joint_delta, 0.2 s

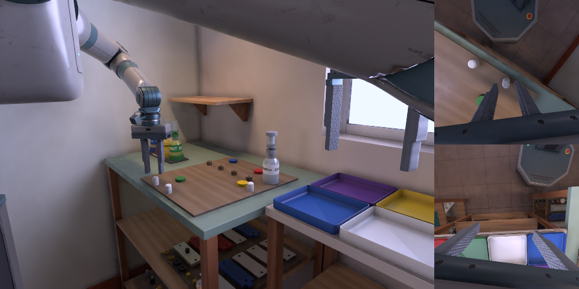R joints 55 51 -47 114 -105 111 -128, 541 -325 252, 0 0 -100, 0 100 0, 128. L joints 75 67 -122 137 49 -66 134, 325 331 65, 0 0 -100, -79 61 1, 41. Torso joints 834. Base. Camera 133 -619 374, 41 88 -23, 90 -43 -3

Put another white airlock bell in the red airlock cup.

L473490498474477520501500 B500500500
